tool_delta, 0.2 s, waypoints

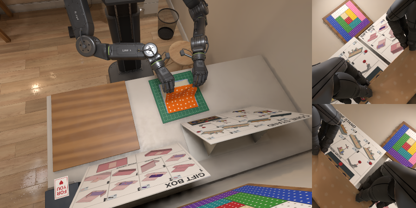R 118 680 374, 30 81 -50, 41 -58 -70, 0, tips 12 36 106, 17 43 106, 3 42 106, -10 38 102, -23 40 92. L 236 680 407, 1 82 -58, -1 58 81, 0, tips 13 -36 105, 19 -43 106, 4 -40 106, -10 -38 102, -24 -40 92. Base. Camera 1633, 6 91 40, 100 -6 0

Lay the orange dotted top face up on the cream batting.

R502490501499499500500t502519493i500489496m500495498r500500500l500500500 L502509502501500500500t502482493i498511496m500506497r500500500 B500500500
